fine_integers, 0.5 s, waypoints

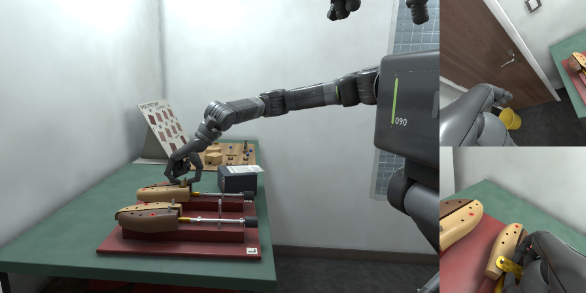R 585 -216 77, 1 23 -97, 98 -20 -3, 10, tips 18 29 107, 18 62 109, 6 45 63, -11 43 56, -22 42 50. L 358 224 444, 0 0 -100, -100 -10 0, 96, tips 15 12 123, 21 -106 124, 4 -106 125, -13 -107 122, -28 -104 102. Base. Camera 604 560 361, -15 -96 -22, -99 15 0
58524,-21576,7670,-22970,-18704,-2331,963,1798,2925,10725,1788,6243,10853,620,4534,6252,-1050,4317,5581,-2233,4216,5048,35820,22415,44387,23265,-21059,3,9600,1507,1198,12309,2110,-10567,12423,397,-10621,12530,-1254,-10690,12154,-2813,-10438,10221,0,0,0

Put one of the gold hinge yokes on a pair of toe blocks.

58526,-21552,7703,-22964,-18704,-2348,1969,1697,2400,10683,1572,7321,10744,621,4432,7191,-940,3944,6165,-2129,3901,5802,35846,22465,44378,23220,-21030,-1,9600,1503,1197,12309,2111,-10563,12425,396,-10617,12531,-1256,-10692,12153,-2814,-10435,10223,1,-35,0
